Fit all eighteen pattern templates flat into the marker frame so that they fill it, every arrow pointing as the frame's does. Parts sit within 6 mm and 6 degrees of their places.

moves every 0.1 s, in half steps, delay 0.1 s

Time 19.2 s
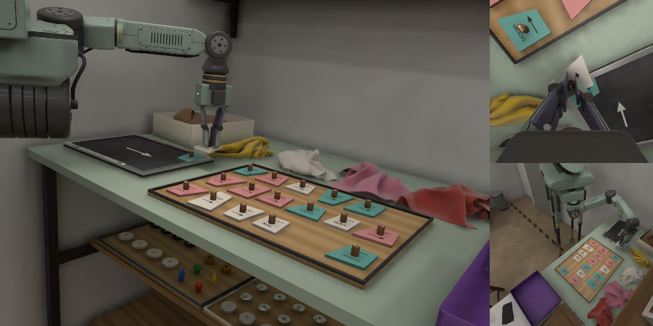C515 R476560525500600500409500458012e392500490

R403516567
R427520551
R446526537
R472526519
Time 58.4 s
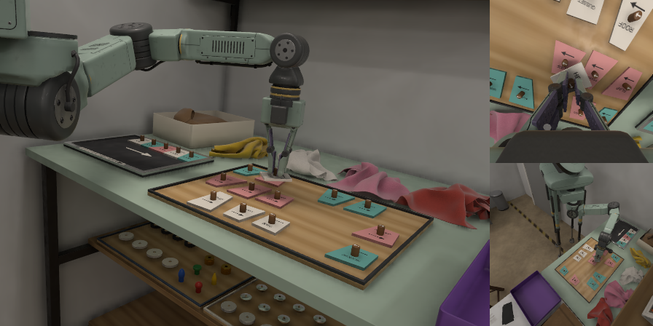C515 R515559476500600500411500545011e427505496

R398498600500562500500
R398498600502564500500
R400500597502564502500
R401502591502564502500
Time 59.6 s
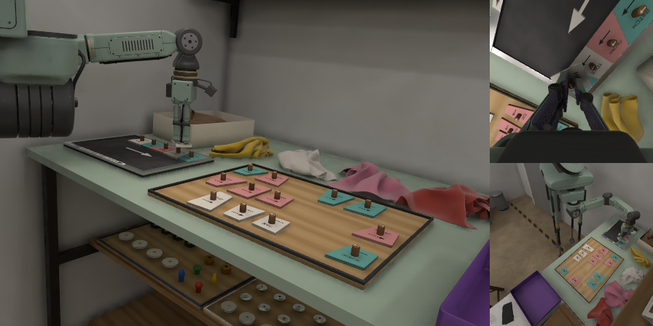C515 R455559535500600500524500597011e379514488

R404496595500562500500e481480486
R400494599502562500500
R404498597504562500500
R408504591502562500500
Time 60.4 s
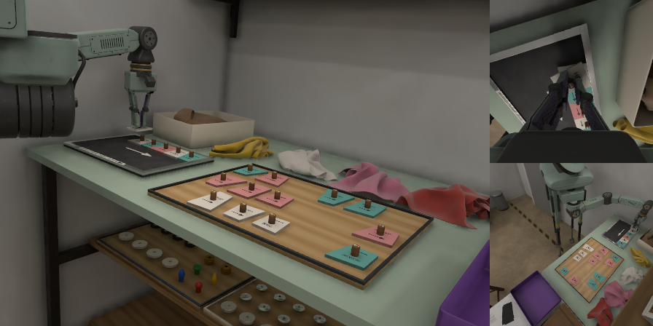C515 R419561569500600499585500553011e382514489

R478528524502518502500
R493524511502510502500
R500518504
R500512500
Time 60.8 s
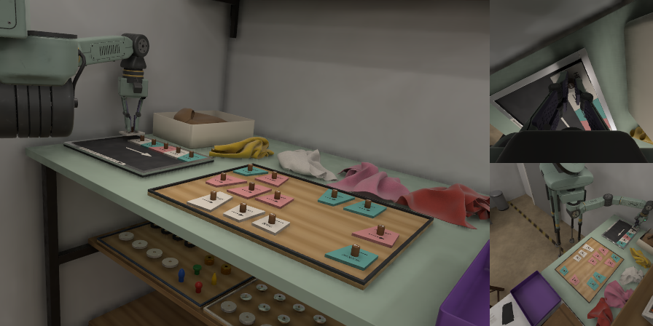C515 R415566574500600500591500542011e383517490

R500506500
R502506500
hold
hold
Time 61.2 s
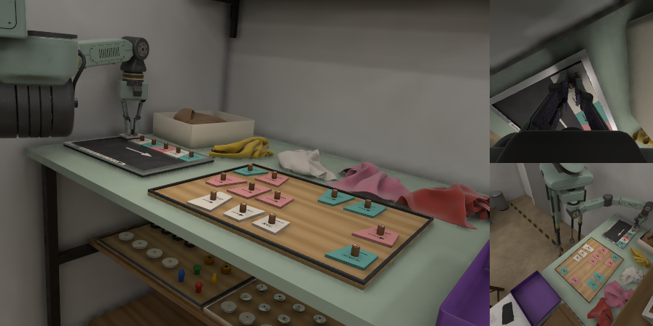C515 R415568574500600500591500542011e382517490

hold
R498500498
hold
R498502498
R500504500
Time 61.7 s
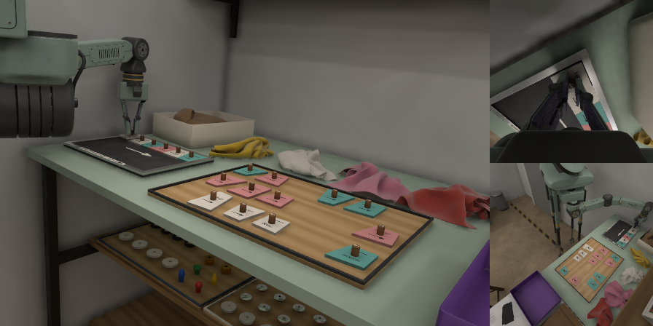C515 R415568573500600500591500542011e382517490

R500506500
R500506500
R502506500
R502506502
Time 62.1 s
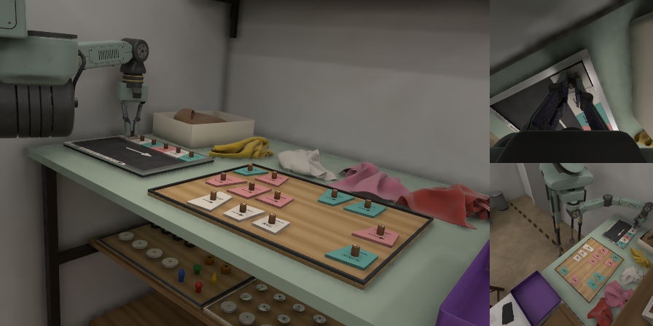C515 R415569573500600500591500542011e382518490

hold
hold
hold
R502500500500500500521
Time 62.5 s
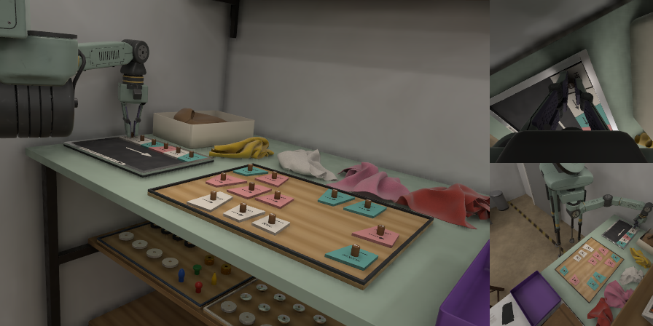C515 R415570574500600500591500542011e382518490

hold
hold
hold
hold
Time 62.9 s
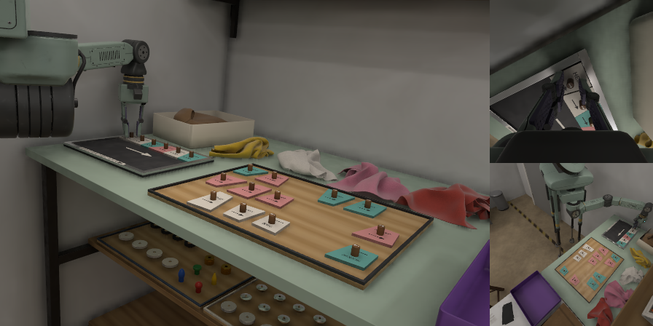C515 R415570574500600500591500542032e382518490

hold
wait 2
R500494500
R500486498
R507470493
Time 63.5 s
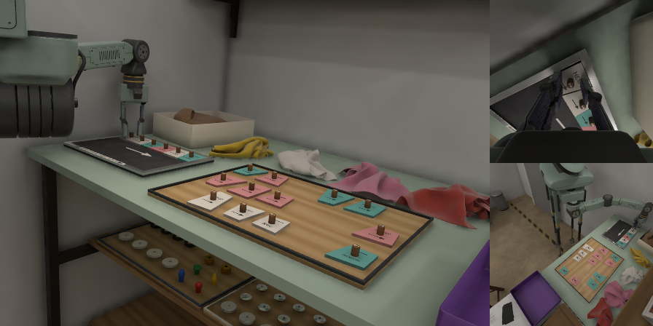C515 R415568574500600500591500542032e382518490

R516462483
R531460467
R547466450
R563476430
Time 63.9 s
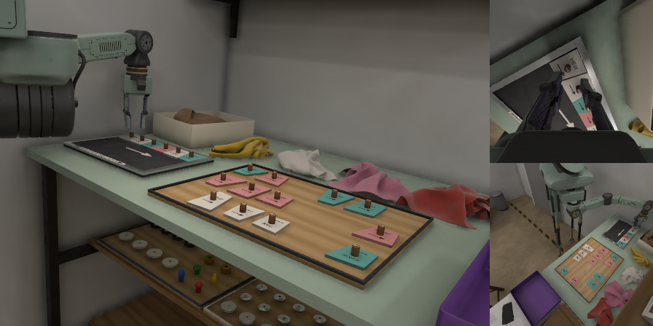C515 R421561567500600501591500542032e379514488

R575486415
R584494406
R590496402
R597500399
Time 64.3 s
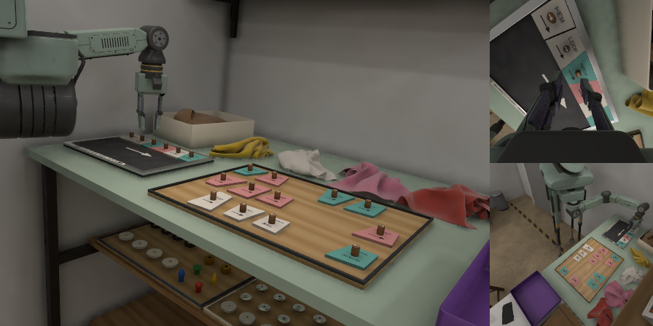C515 R438559549499600501591500542032e375512485

R601502398
R597502399
R597500397
R595502399
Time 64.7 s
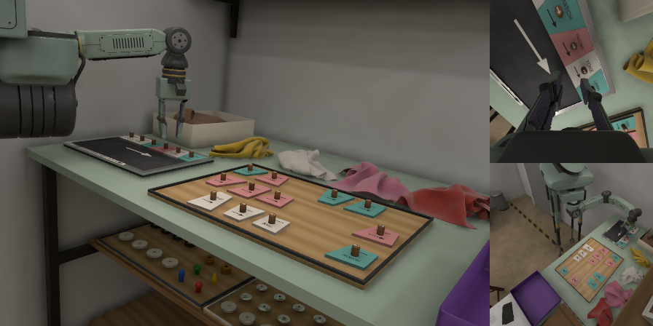C515 R460559525499600501591500542032e378511487

R594506403
R592506403
R592504401
R592502401
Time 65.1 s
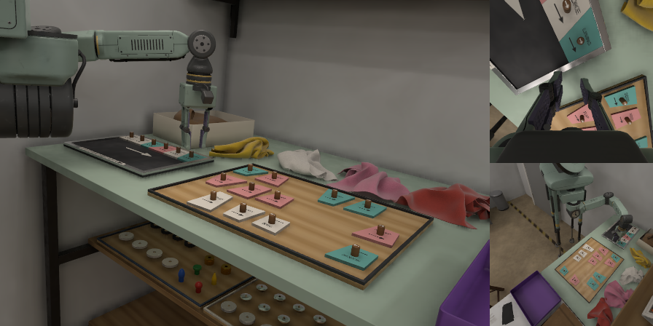C515 R477560508499600501591500542032e389509491

R594502401
R594502403
R590502408
R585504412
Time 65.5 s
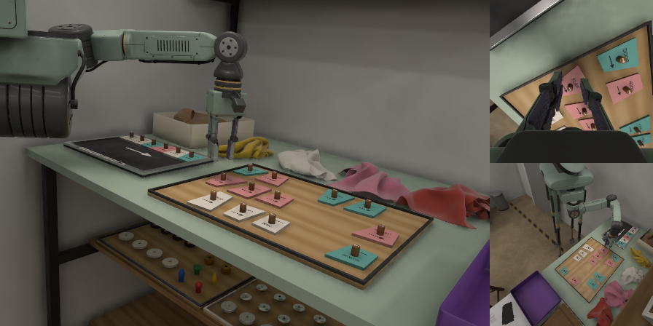C515 R496560488499600501591500542032e407506496

R574508423
R559514438
R543518456
R525516472498500498500
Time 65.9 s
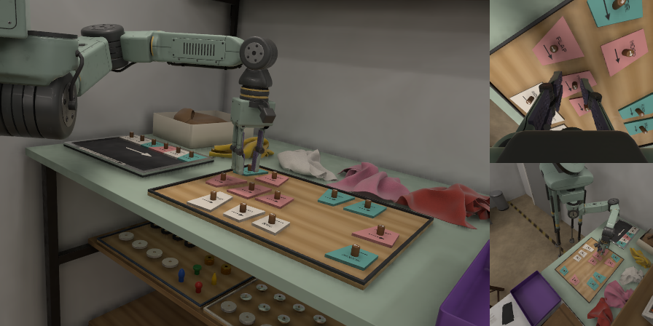C515 R509563474499600501591500542032e421506496

R514512485
R505506494
hold
hold
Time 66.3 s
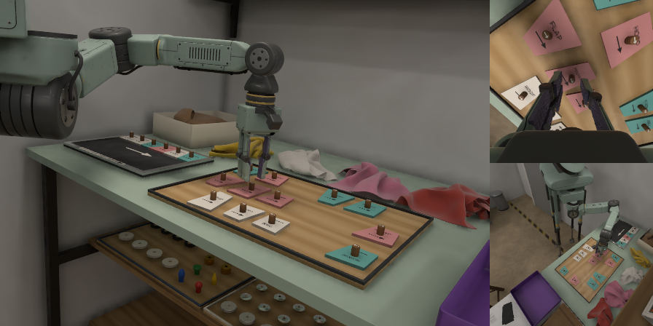C515 R510564472500600500591500542032e423506497

R500510500
R500520498
R502526498
R502524500500500500476
R500516502
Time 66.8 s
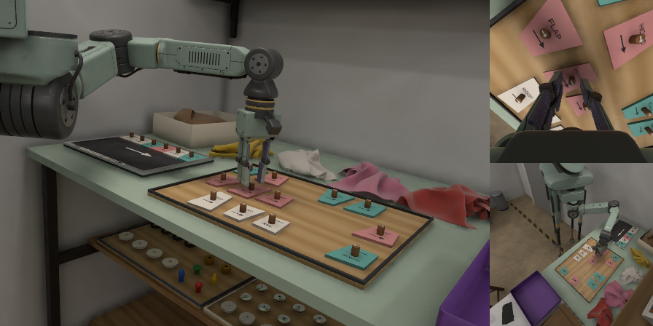C515 R511568472500600500591500542032e424509497

R500510500
hold
hold
hold
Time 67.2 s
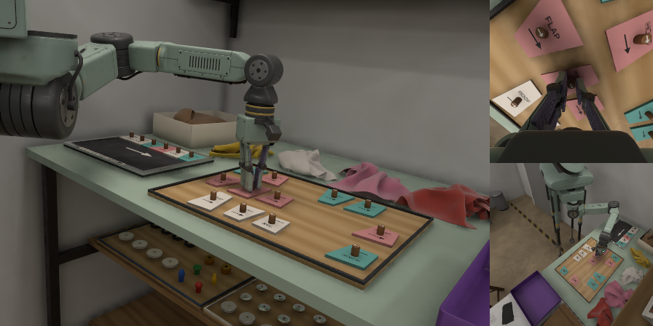C515 R511570472500600500591500542011e424509497

hold
R500500500500500500496
R500500500500500500504
hold
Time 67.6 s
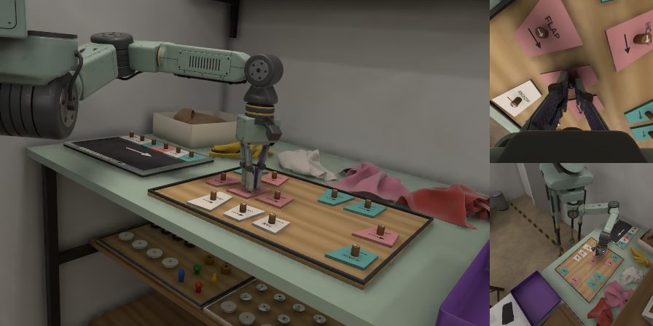C515 R511570472500600500591500542011e424509497

hold
R500494500
R498486502
R489476507
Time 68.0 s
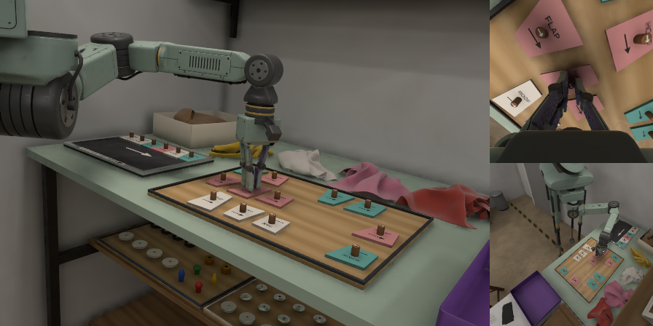C515 R511569472500600500591500542011e423509497

R477466512
R454460520
R433460527
R410472539
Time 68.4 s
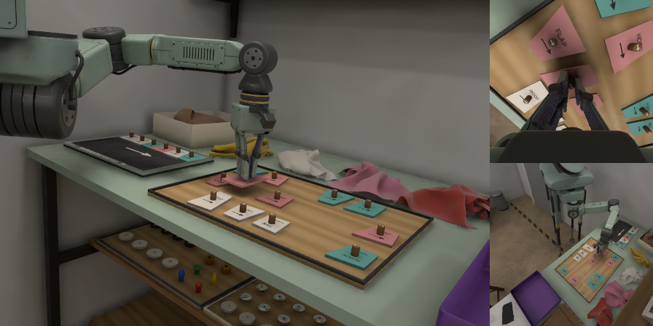C515 R504562475500600500591500542011e414506496

R392482552e385512484
R382492557500498502500
R380496558
R380500556500498502500
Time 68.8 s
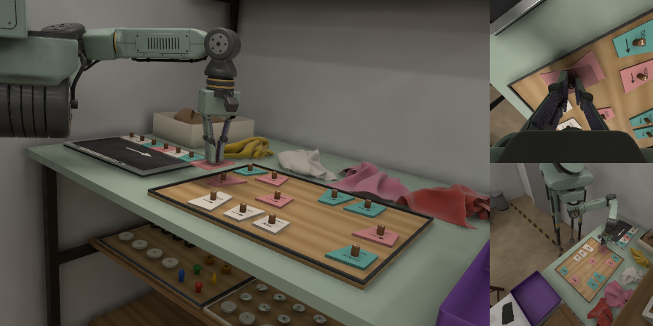C515 R479559487501600500590500543011e389508491

R376502558
R384508553
R401514544
R424522537
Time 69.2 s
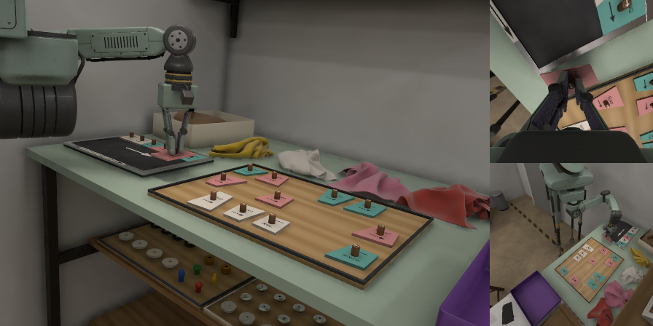C515 R457560497501600500590500544011e367514481

R445528529
R468528517
R485524509500498500500
R496516504
